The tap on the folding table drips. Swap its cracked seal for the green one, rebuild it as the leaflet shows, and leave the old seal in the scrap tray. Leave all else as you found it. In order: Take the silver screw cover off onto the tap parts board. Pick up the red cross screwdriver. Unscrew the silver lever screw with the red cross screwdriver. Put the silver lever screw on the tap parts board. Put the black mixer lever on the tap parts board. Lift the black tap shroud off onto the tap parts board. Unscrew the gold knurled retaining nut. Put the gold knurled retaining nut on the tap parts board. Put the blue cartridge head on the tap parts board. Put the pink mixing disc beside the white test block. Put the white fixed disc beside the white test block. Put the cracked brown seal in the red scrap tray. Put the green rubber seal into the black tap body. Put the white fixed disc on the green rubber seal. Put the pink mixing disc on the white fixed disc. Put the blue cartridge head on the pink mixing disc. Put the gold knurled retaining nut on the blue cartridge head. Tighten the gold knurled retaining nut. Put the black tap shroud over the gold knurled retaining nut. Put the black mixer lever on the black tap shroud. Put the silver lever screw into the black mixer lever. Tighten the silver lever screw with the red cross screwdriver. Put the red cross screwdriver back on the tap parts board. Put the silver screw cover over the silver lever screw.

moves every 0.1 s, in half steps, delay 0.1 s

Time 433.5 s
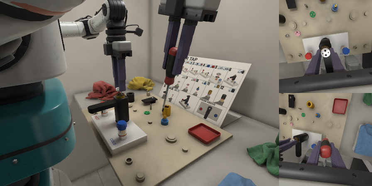C521 R521526346488598518552521417029e538474261 L479554382499600500554500416030e437495444

L500494500
L501494501
L500494500
L500494500
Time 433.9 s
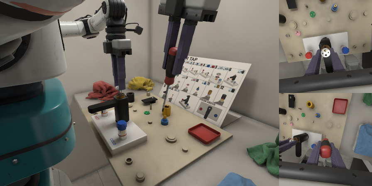C521 R521526346488598518552521417029e538474261 L479552382499600500554500416030e437495444

hold
hold
hold
L500494500
L500488503
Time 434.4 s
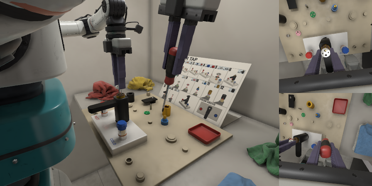C521 R521526346488598518552521417029e538474261 L479552382499600500554500416030e437494443

L504490516
L508496528
L509502541
L510508551
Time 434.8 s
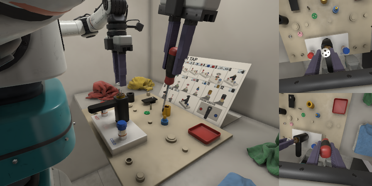C521 R521526346488598518552521417029e537474261 L479550385499600500554500416030e435494444

L513512560
L514514561
L514520555
L514530550
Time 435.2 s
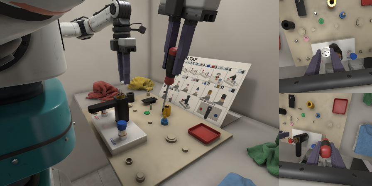C521 R521526346488598518552521417029e538474261 L482552398499600499554500416030e428496448

L512544538
L506556527
L504562518
L505564511e493522501
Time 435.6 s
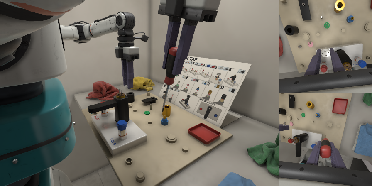C521 R521526346488598518552521417029e538474261 L484562406499600500554500416030e424501449

L503566509e493520501
L500564508
L500562506
L503560503
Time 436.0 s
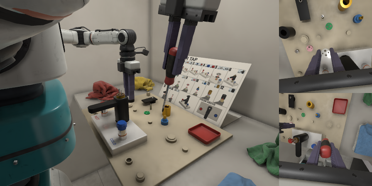C521 R521526346488598518552521417029e537474261 L485576409499600500554501416030e423506449

L503558503
L500556503
L499548501
L499538501
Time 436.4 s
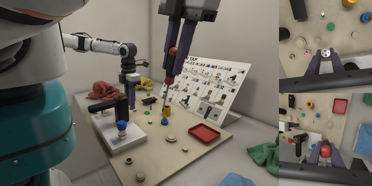C521 R521526346488598518552521417029e537474261 L485589410499600500554500416030e422513449

L500526500
L499516501
hold
L500502500
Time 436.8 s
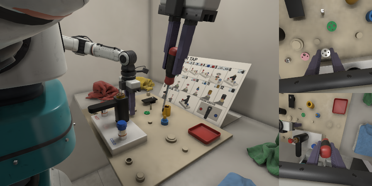C521 R521526346488598518552521417029e537474261 L485596410499600500554500416030e422515448

hold
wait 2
L500502500
L500504500
L499504501
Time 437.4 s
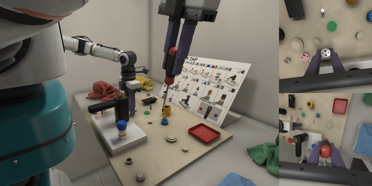C521 R521526346488598518552521417029e537474261 L485596410499600500554500416030e422516448

L499504501
L500504500
L500504500
L500504500
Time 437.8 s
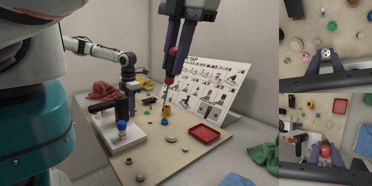C521 R521526346488598518552521417029e537474261 L485597410499600500554500416030e422516448

hold
L501502499
L501502499
L500504500
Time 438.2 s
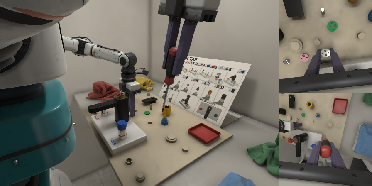C521 R521526346488598518552521417029e537474261 L485598410499600500554500416030e422516448

L500500500
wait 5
L500500500500500500514
hold
hold
hold
hold
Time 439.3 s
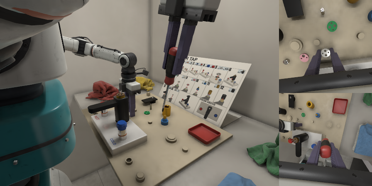C521 R521526346488598518552521417029e537474261 L485598410499600500554500416030e422516448

hold
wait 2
L500494500
L499488501
L499478501
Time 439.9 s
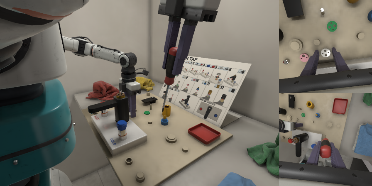C521 R521526346488598518552521417029e537474261 L485597410499600500554500416044e422516448

L497468500
L499454501
L500442503
L503436503
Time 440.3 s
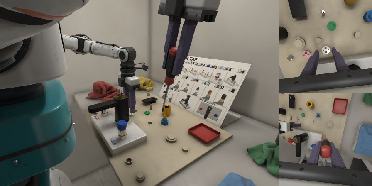C521 R521526346488598518552521417029e537474261 L485590410499600500554500416044e421513449

L503434503
L500434500
L497434497
L499432496e503466503
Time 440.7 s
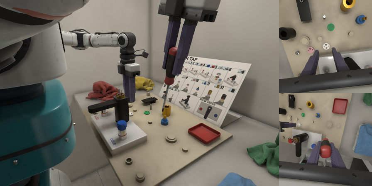C521 R521526346488598518552521417029e537474261 L485576410500600500554500416044e421508450

L500434494e510464499
L500434489
L500434483
L498440469
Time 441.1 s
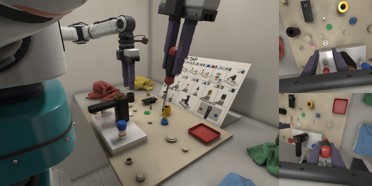C521 R521526346488598518552521417029e537474261 L485561409500600500554500416044e423501450

L494452456
L488470447
L486484442
L483492439
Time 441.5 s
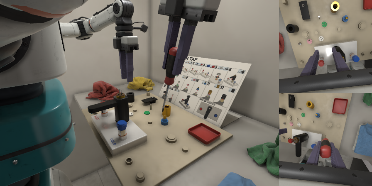C521 R521526346488598518552521417029e537474261 L484550400499600500554501416044e428496448

L482496440
L482502440
L484506446
L492518466
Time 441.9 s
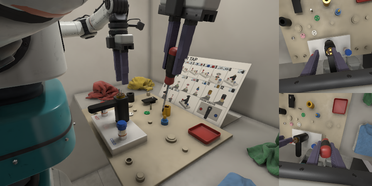C521 R521526346488598518552521417029e537474261 L480549387499600500554501416044e435495445

L499530487e504508499
L500528497
L500518500
L500510500
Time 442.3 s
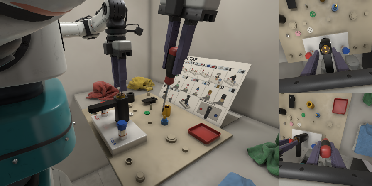C521 R521526346488598518552521417029e537474261 L479554382499600500554501416044e438496443

hold
hold
hold
L500504500
L499508501
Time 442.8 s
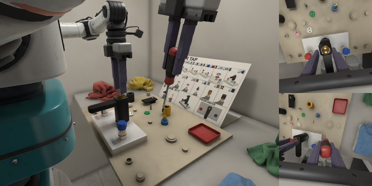C521 R521526346488598518552521417029e538474261 L479555382499600500554500416044e437497444

L499510501
L500510500
L499512499
L499512499
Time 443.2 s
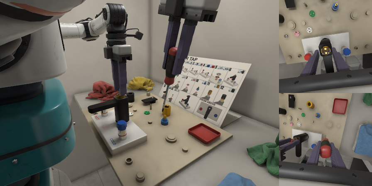C521 R521526346488598518552521417029e537474261 L479557382499600500554500416044e437498444

L500508500
L500506500
L499504499
hold
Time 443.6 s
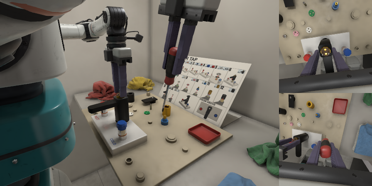C521 R521526346488598518552521417029e537474261 L478559382499600500554500416044e437499444

hold
hold
L500500500500500500495
hold
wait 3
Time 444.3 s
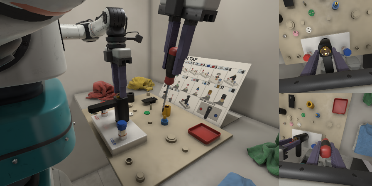C521 R521526346488598518552521417029e538474261 L478560382499600500554500416039e437499444

L500500500500500500495
hold
L500500500500500500495
hold
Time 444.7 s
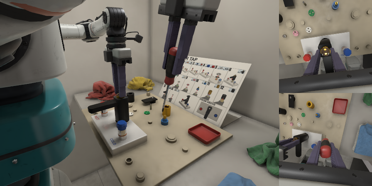C521 R521526346488598518552521417029e538474261 L478560382499600500554500416030e437499444

L500500500500500500495
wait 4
L500498500
L500494500
L500492500
L500492500
L500494500
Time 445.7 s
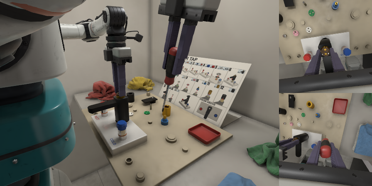C521 R521526346488598518552521417029e538474261 L478559382499600500554500416030e437499444

L500494500
L499492499
L500492497
L501494499
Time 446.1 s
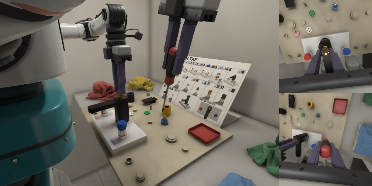C521 R521526346488598518552521417029e538474261 L478557382499600500554500416030e437498444

L501494501
L500492500
L499492501
L500494503
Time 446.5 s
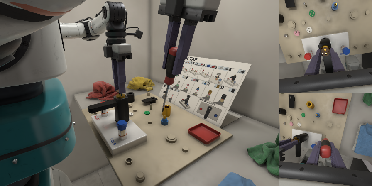C521 R521526346488598518552521417029e538474261 L478556382499600500554500416030e437497444

L500494503
L500492500
L500490500
L500490500
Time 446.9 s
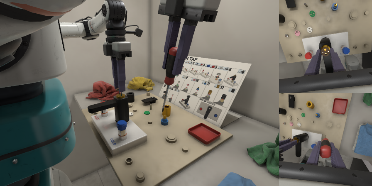C521 R521526346488598518552521417029e537474261 L478554382499600500554500416030e437496444

L500494500
L500494500
L500494500
L500496500
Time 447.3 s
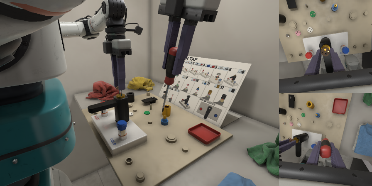C521 R521526346488598518552521417029e538474261 L478552382499600500554500416030e437495444

L500498500
hold
hold
L500494500
L501490501
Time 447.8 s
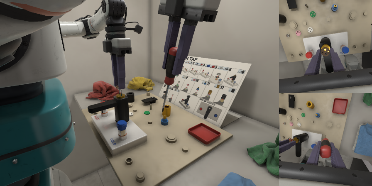C521 R521526346488598518552521417029e538474261 L478552382499600500554500416030e437495443

L510492507
L518498513500504500500
L528502520500506500500
L538504525500506500500
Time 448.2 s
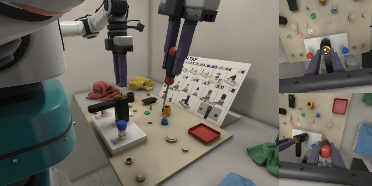C521 R521526346488598518552521417029e537474261 L480550384499600500553500415030e437495443

L547504529500508500500
L554506534501510499500
L557510537501512499500
L559514535500514497500
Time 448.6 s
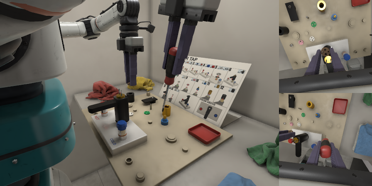C521 R521526346488598518552521417029e537474261 L490551390499600499547500412030e439496443

L562520532500516497500
L563524528502518496500
L562532521503522494500e520508486
L562536516502524493500e524510485
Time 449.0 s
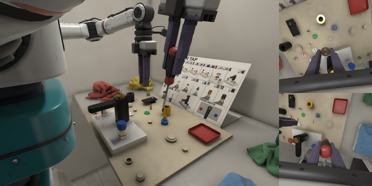C521 R521526346488598518552521417029e537474261 L504556398499600499536500407030e444498440

L561538514502524493500e523514484
L558542514500524494500
L559544513500526494500
L562544507502526493500
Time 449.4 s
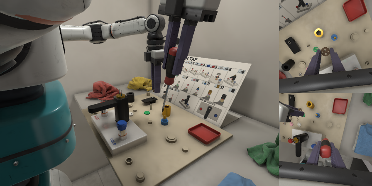C521 R521526346488598518552521417029e537475262 L517564401503600500518499402030e449501436

L564542497502524490500
L563536487502524490500
L561530477500524492500
L560526467499522490500
